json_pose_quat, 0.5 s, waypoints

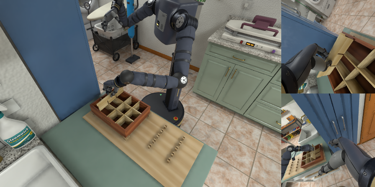R 449 -58 405, -8 84 -54, 99 1 -13, 96, tips 15 -12 123, 21 106 124, 4 106 125, -13 107 122, -28 104 102. L 574 321 142, 34 8 -94, -32 95 -3, 0, tips 18 -43 122, 21 -59 124, 4 -56 122, -10 -40 66, -21 -39 60. Base. Camera 630 998 809, -25 -67 -70, -94 33 1
{"right": {"position": [0.449, -0.058, 0.405], "rotation": [0.381, -0.638, -0.600, -0.295], "gripper": 0.096, "thumb": [0.015, -0.012, 0.123], "index": [0.021, 0.106, 0.124], "middle": [0.004, 0.106, 0.125], "ring": [-0.013, 0.107, 0.122], "little": [-0.028, 0.104, 0.102]}, "left": {"position": [0.574, 0.321, 0.142], "rotation": [0.176, -0.163, 0.971, 0.013], "gripper": 0.000, "thumb": [0.018, -0.043, 0.122], "index": [0.021, -0.059, 0.124], "middle": [0.004, -0.056, 0.122], "ring": [-0.010, -0.040, 0.066], "little": [-0.021, -0.039, 0.060]}, "base": [0.000, 0.000, 0.000]}

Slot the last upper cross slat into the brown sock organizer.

{"left": {"position": [0.573, 0.320, 0.130], "rotation": [0.196, -0.161, 0.967, 0.022], "thumb": [0.019, -0.059, 0.115], "index": [0.021, -0.050, 0.121], "middle": [0.005, -0.049, 0.119]}}
